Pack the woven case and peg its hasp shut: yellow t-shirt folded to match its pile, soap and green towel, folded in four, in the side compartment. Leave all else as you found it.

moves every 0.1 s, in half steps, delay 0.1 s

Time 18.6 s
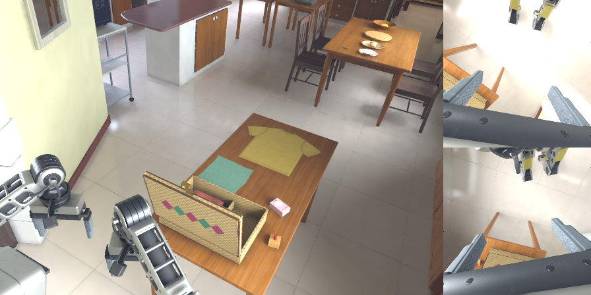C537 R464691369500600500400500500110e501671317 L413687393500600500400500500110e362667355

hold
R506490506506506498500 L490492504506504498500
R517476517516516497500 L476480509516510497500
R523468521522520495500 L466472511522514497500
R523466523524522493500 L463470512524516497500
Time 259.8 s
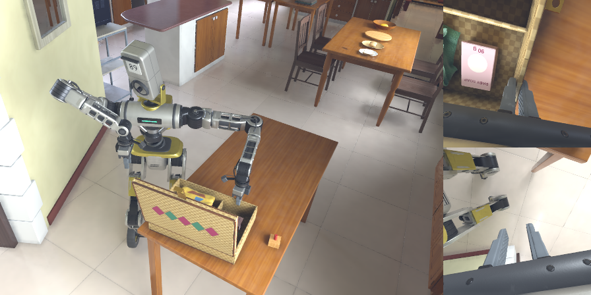C537 R410775567500600500498500400031e349681573 L547804541500600500540500591007e562734610

L514500495
L522500495500504500500
L524500497500504500500
L524500497500504500500
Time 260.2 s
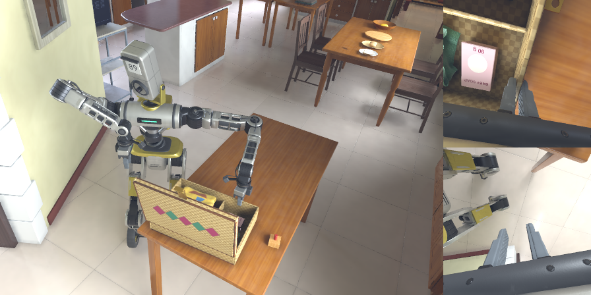C537 R409775567500600500498500400031e349681573 L549804540499600500542500591007e562734609

L526500497500504498500
L528498497500504498500
L526498497500504498500
L522498497500504498500
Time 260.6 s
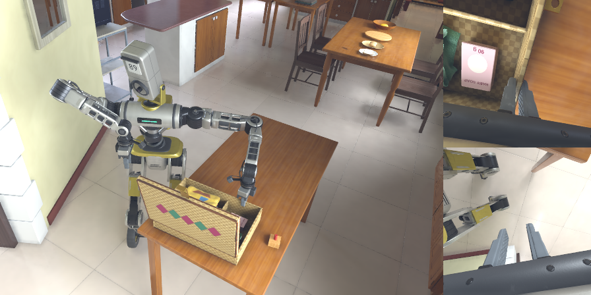C537 R409775567500600500498500400031e349681573 L553804539499600500545500589007e562734609

L522498499
L524498499500504498500
L524498499
L524498499500504498500
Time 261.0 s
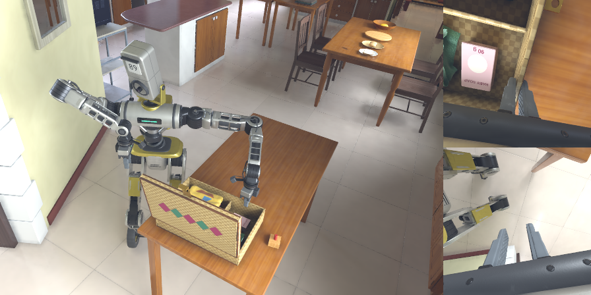C537 R409775567500600500498500400031e349681573 L557804539499600501548500588007e562734609

L524498499
L516498499500502498500
L508498500
hold
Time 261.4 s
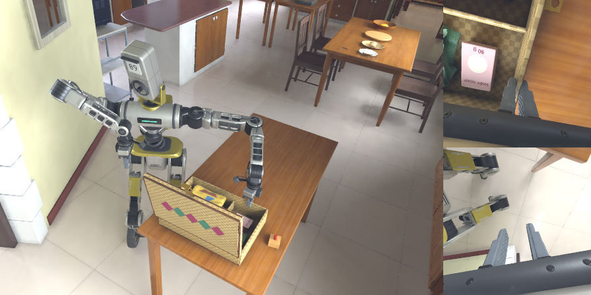C537 R409775567500600500498500400031e349681573 L560804539499600501549500587007e562734609

hold
L502498500500500498540
L500498502500500498540
L498498502500500498537
L498500500
hold
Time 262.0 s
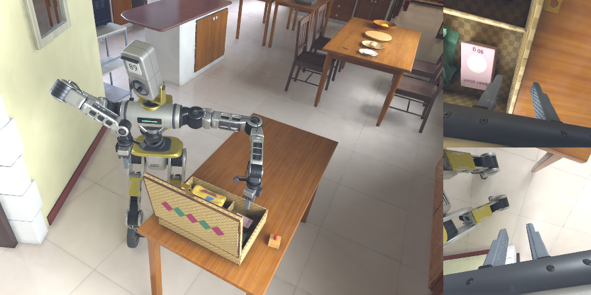C537 R410775567500600500498500400031e349681573 L560804539500600501549500587052e562734609

hold
hold
hold
L500474500
L500446500
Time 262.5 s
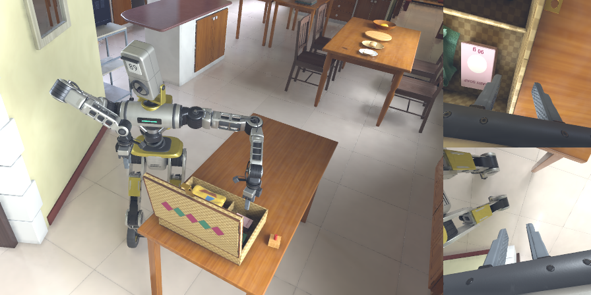C537 R409775567500600500498500400031e349681573 L560804539500600501549499587052e562734609

L500436500
L498436498498500502500
L487428483494500504500
L471418471488500507500
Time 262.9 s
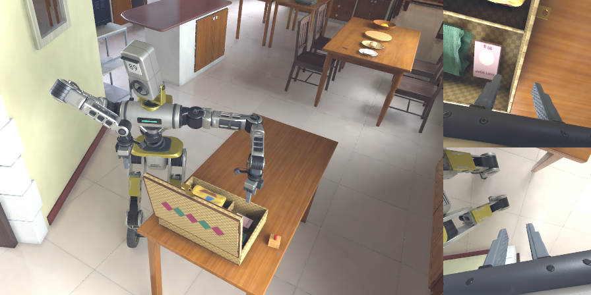C537 R410775567500600500498500400031e349681573 L559790538499600499549501587052e562733611

L466414464486500509500
L468412465486500507500
L468412461486500507500
L468412459486500509500
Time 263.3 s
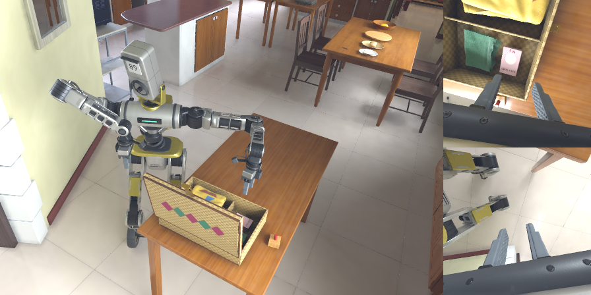C537 R410775567500600500498500400031e349681573 L552770531494599488549513586052e562732608

Re498500500 L468412459486500509500e494488462
L470416463486500507500
L483446477490500504500
hold
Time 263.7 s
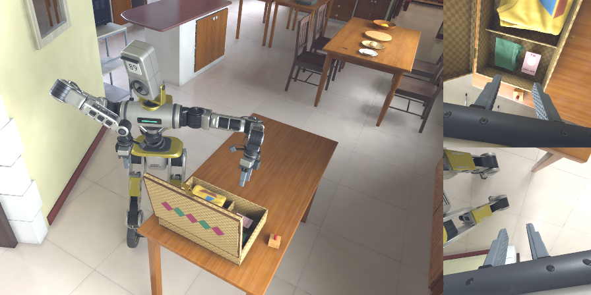C537 R409775567500600500498500400031e349681573 L545752522488597478548525584052e560730600

L500500498
L500502500
hold
hold
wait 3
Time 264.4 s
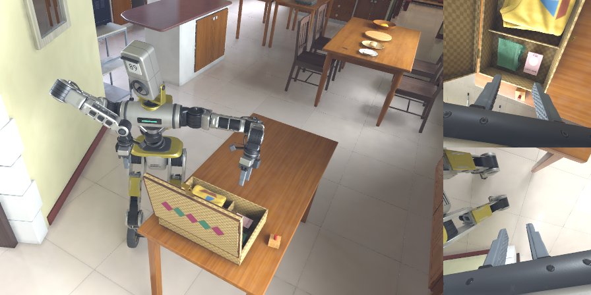C537 R409775567500600500498500400031e349681573 L545752522488597478548526584052e560730599

L475472471496500504500
L450442442490500508500
L439430431486500507500
L443428437486500507500
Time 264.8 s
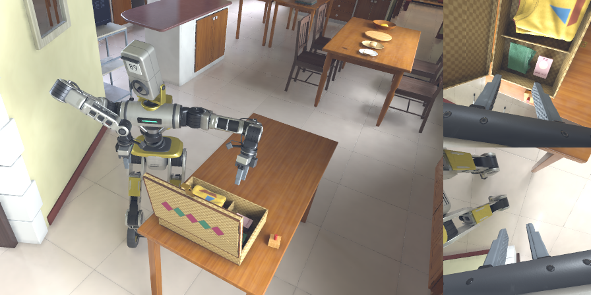C537 R410775567500600500498500400031e349681573 L540746516485595474547530583052e558729592

L443430439486500507500
L441436435486500507500
L443450431490500506500
L447464428492500504500
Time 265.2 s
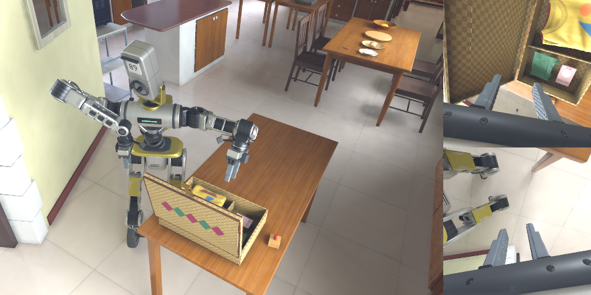C537 R409775567500600500498500400031e349681573 L526729500479591464545542579052e551724578

L449472426494500504500
L453474430494500504500
L472482455
hold
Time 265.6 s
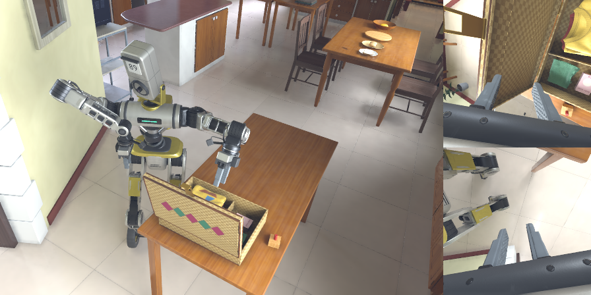C537 R409775567500600500498500400031e349681573 L515723485476589460544546577052e539718565

L502500500
hold
L496502496
L485506471
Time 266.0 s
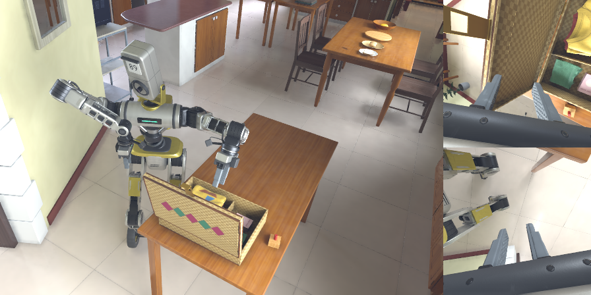C537 R409775567500600500498500400031e349681573 L515723485476588460544547577052e538717564

L474514445
L465516428
L467516429
L476524449
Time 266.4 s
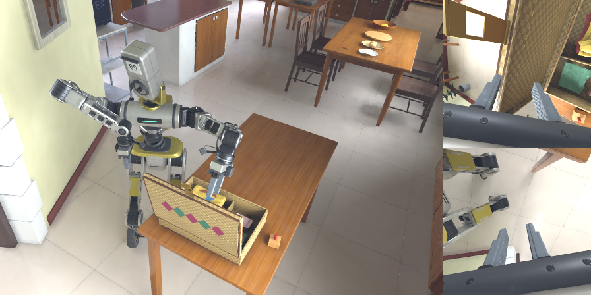C537 R409775567500600500498500400031e349681573 L509726473476589460544546577052e529715557

L487534471
L493540482
L493536486
L492524490
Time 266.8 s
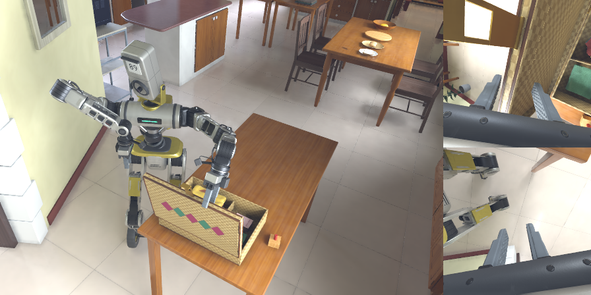C537 R410775567500600500498500400031e349681573 L506733466476589460544547577052e522716553

hold
hold
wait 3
L500498500
hold
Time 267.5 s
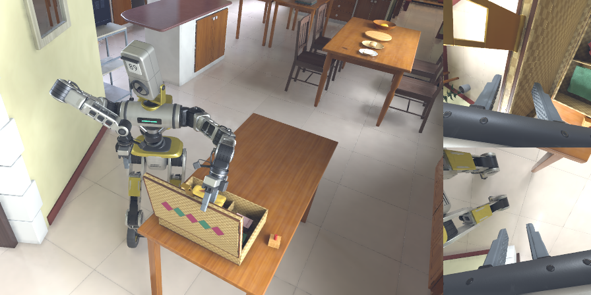C537 R409775567500600500498500400031e349681573 L505735465476588460544547577052e522717553

hold
hold
L507498512
L515494525
L519494531
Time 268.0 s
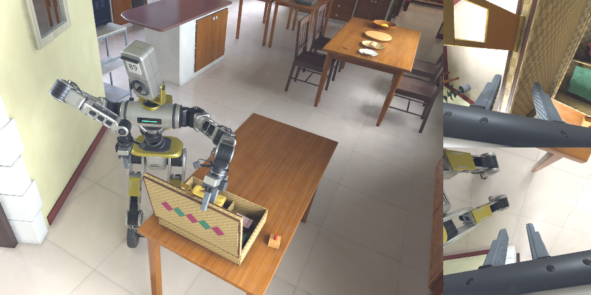C537 R409775567500600500498500400031e349681573 L505735466476588460544547577052e523718553

L517496531502500498500
L517496529
L517496529
L517496529502500500500
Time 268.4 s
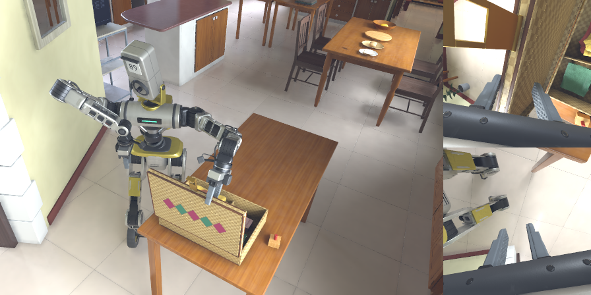C537 R409775567500600500498500400031e349681573 L509733473477589460544546577052e530719557

L517496529
L517498531
L517498533
L519498533
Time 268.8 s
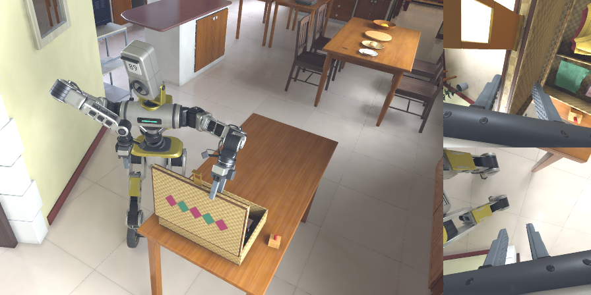C537 R409775567500600500498500400031e349681573 L513732479477589460544546577052e536721562

L519498533
L519500533
L519500533
L519500533
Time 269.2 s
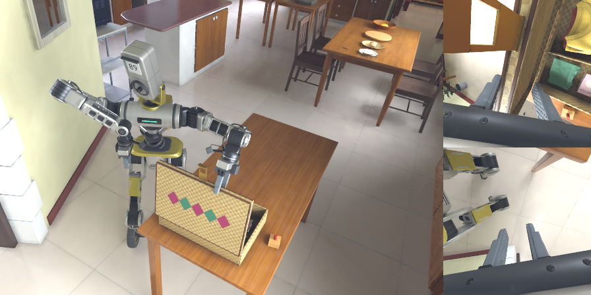C537 R409775567500600500498500400031e349681573 L517732486477589460544546577052e542723567

L519502531498500500500
L517504529498500502500
L515504527498500502500
L515502527498500502500
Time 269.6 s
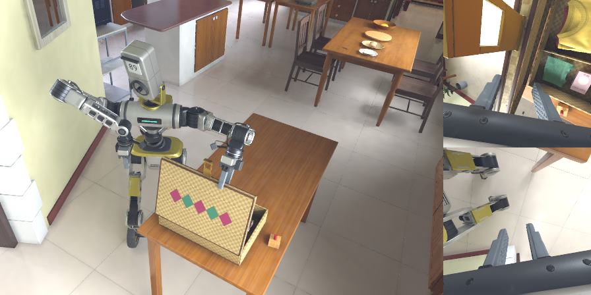C537 R409775567500600500498500400031e349681573 L521732493477588459544547577052e547725573

L517504529498500502500
L519512533496500502500
L519516535494500504500
L518516537494502504500
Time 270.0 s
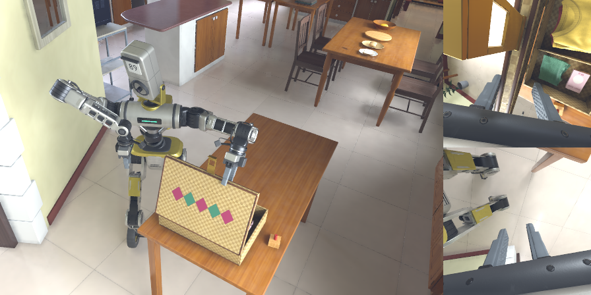C537 R409775567500600500498500400031e349681573 L525734499476587457543549576052e552727580

L520516537494502504500
L521516535494500504500
L521516535494500506500
L519520535492500506500
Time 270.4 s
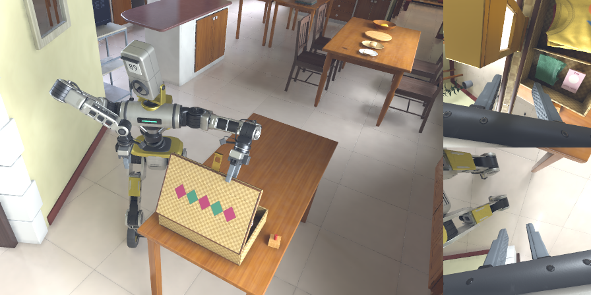C537 R409775567500600500498500400031e349681573 L529737506474584453542554573052e558730592

L519524533490500506500
L519524531490500506500
L519524531490500506500
L519526531490500506500
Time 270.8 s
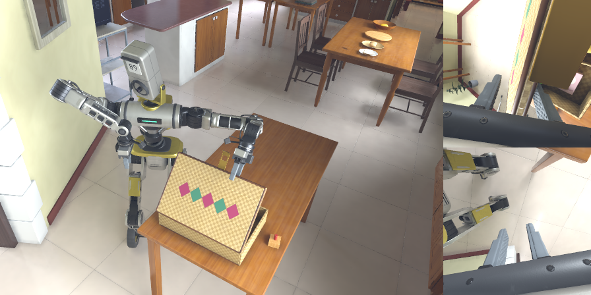C537 R409775567500600500498500400031e349681573 L533742515470579447539561569052e562731607

L517528533490500508500
L517528531490500508500
L517530527490500506500
L515532525490500506500e494498552
